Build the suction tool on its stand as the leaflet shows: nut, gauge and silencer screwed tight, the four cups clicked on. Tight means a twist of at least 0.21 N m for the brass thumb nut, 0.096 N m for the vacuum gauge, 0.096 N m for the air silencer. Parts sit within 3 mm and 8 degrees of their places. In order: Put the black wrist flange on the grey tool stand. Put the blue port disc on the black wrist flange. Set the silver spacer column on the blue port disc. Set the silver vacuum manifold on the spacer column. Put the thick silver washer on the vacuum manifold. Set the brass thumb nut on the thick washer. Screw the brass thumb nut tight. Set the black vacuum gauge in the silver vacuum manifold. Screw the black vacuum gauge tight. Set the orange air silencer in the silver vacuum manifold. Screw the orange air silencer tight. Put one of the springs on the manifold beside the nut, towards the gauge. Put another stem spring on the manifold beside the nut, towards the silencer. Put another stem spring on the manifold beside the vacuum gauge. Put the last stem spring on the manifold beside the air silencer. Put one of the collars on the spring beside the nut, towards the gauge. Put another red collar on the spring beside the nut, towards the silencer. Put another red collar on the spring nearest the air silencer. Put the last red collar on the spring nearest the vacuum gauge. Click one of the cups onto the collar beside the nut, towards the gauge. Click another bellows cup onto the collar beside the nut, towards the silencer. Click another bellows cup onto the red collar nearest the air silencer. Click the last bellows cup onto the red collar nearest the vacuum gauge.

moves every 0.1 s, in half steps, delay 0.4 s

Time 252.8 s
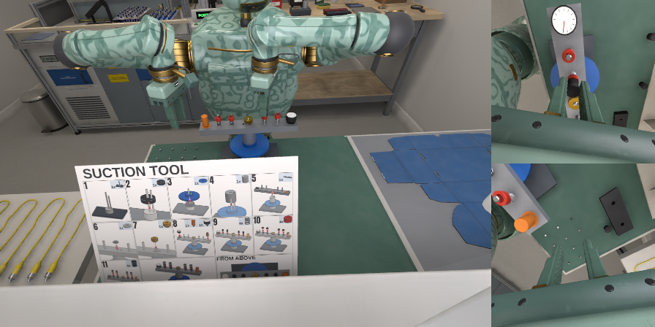C544 R451597394500600500468500405030e385555419 L513601405500600500468500405018e584549404

L500516500
L500518500
L500518500
hold
L500512500
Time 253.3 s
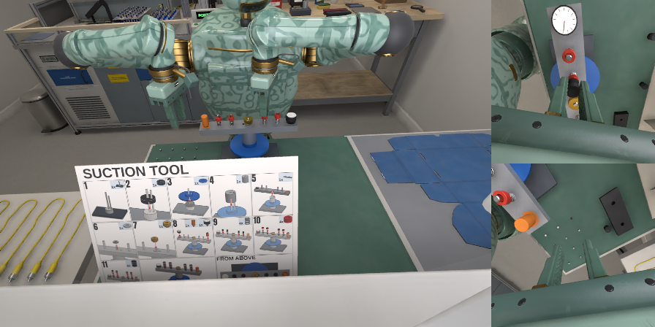C544 R451597394500600500468500405030e385555419 L513601405500600500468500405017e584550404

L500506500
L500498500
L500494500
L500492500498500499500
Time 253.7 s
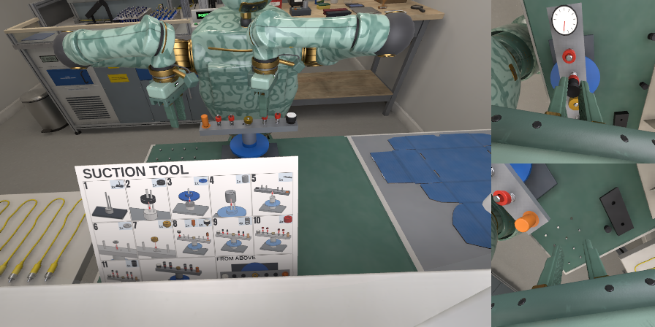C544 R451597394500600500468500405030e385555419 L513601405500600500468500405017e584550404

hold
hold
L500492500498500499514
hold
hold
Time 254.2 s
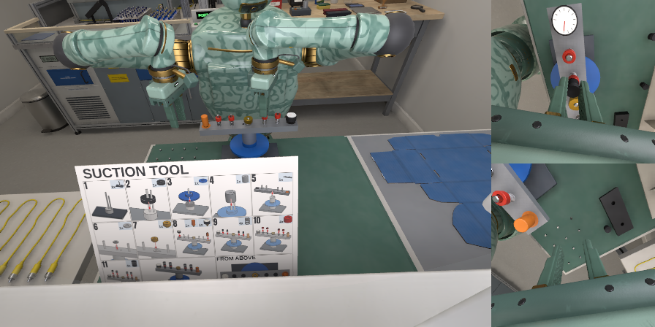C544 R451597394500600500468500405030e385555419 L513601405500600500468500405017e584549404

hold
hold
hold
hold
R494488494 L499486502
